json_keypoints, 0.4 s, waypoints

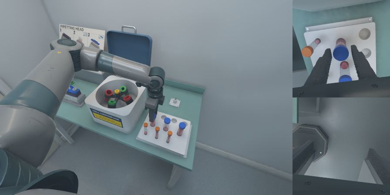R 417 -437 480, 0 0 -100, 0 -100 0, 128. L 538 141 116, 0 0 -100, 100 -2 0, 46. Base. Head 21 45. Camera 131 27 687, 66 25 -71, 35 -94 0
{"right": {"points": [417.3, -437.1, 600.0, 417.0, -362.9, 480.1, 417.1, -510.9, 479.8]}, "left": {"points": [537.9, 140.2, 235.8, 571.2, 139.9, 115.9, 505.0, 141.4, 115.8]}, "base": [0.0, 0.0, 0.000], "head": [0.361, 0.789]}

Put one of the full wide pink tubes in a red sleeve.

{"right": {"points": [417.2, -437.1, 599.9, 417.1, -363.0, 480.0, 417.1, -511.0, 479.9]}, "left": {"points": [537.9, 142.2, 235.0, 571.2, 141.8, 115.1, 505.0, 143.3, 115.0]}}
